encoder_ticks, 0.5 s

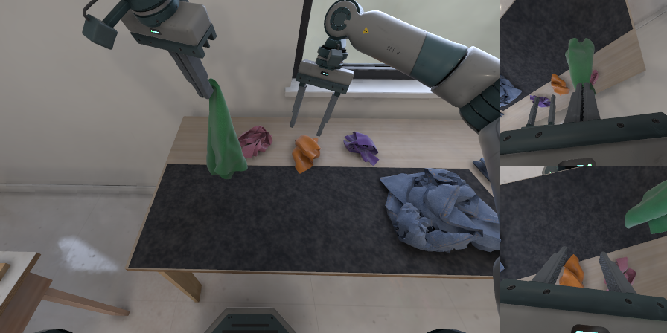R joints 90 34 -78 87 -75 101 -99, 621 -164 246, -20 16 -97, 42 91 6, 70. L joints 112 36 -79 120 97 -89 59, 543 96 404, 36 -18 -92, 46 89 1, 2. Torso joints 707. Base. Head 0 49. Camera 135 0 629, 66 0 -76, 0 -100 0
3075,2430,1157,3035,1191,3197,916,70,3325,2463,1147,3417,3151,1034,2722,2,707,0,0,2048,2048,2603

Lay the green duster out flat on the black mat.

3028,2490,1180,3038,1286,3154,1101,70,3301,2474,1174,3392,3187,1043,2542,0,707,0,0,2048,2047,2603
